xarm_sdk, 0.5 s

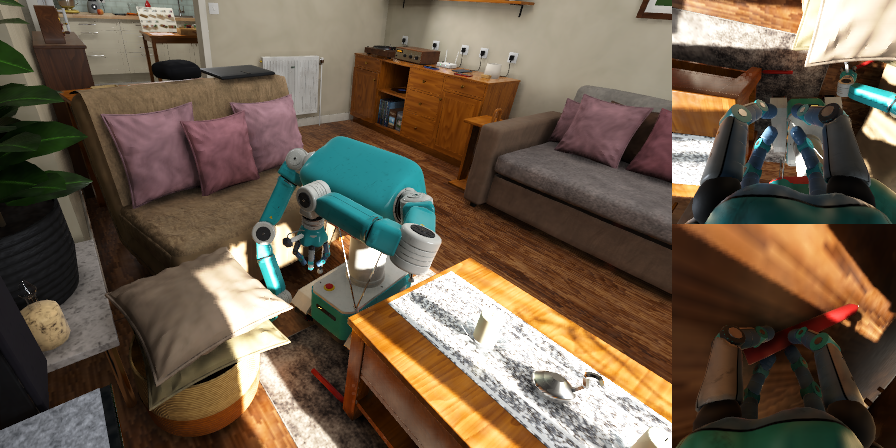R 386 -264 25, 17 -49 -85, -48 -80 37, 20, tips 0 -23 122, 15 0 125, 0 10 125, -23 0 123. L 460 134 630, 1 0 -100, 70 -71 1, 27, tips 0 20 123, 19 0 123, 0 -20 123, -20 0 123. Base. Camera 1027 737 1271, -63 -58 -52, -70 71 6
right.set_servo_cartesian([385.7, -263.8, 24.6, 156.8, -21.6, -21.9])
right.set_gripper_position(137)
right.move_thumb(0.0, -23.3, 122.2)
right.move_index(15.3, 0.0, 124.8)
right.move_middle(0.0, 10.4, 124.6)
right.move_ring(-22.9, 0.0, 123.1)
left.set_servo_cartesian([460.0, 133.7, 630.4, 179.6, -0.1, 44.6])
left.set_gripper_position(179)
left.move_thumb(0.0, 20.1, 123.0)
left.move_index(19.4, 0.0, 122.6)
left.move_middle(0.0, -19.9, 123.3)
left.move_ring(-20.1, 0.0, 123.5)
base.move(0.0, 0.0, 0.0)

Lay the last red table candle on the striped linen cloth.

right.set_servo_cartesian([365.8, -188.1, 22.3, 162.1, -17.3, -31.0])
right.set_gripper_position(40)
right.move_thumb(0.0, -23.1, 122.1)
right.move_index(8.3, 0.0, 121.9)
right.move_middle(0.0, 6.5, 123.4)
right.move_ring(-22.7, 0.0, 123.0)
left.set_servo_cartesian([460.2, 133.6, 630.1, 179.7, -0.1, 44.6])
left.set_gripper_position(182)
left.move_thumb(0.0, 20.4, 123.2)
left.move_middle(0.0, -20.2, 123.4)
